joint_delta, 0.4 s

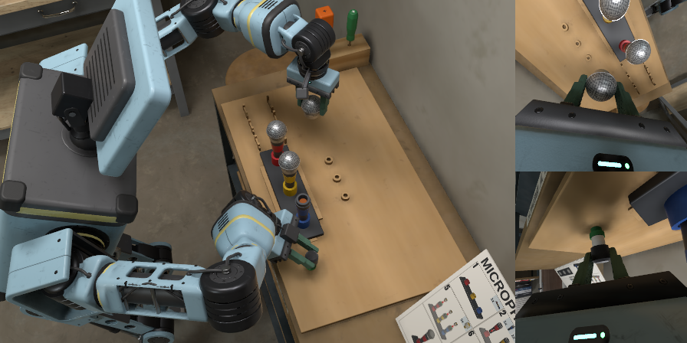R joints 135 23 -126 120 49 -85 128, 539 -167 67, 68 -31 -66, 40 92 -2, 30. L joints 135 22 -92 69 -76 100 -81, 593 146 236, 0 0 -100, -78 62 0, 50. Torso joints 405. Base. Camera 430 -739 1291, 1 56 -83, 99 -11 -6

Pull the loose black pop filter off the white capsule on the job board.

R512506510505514496488495 L500500500500500500500490 B500500500
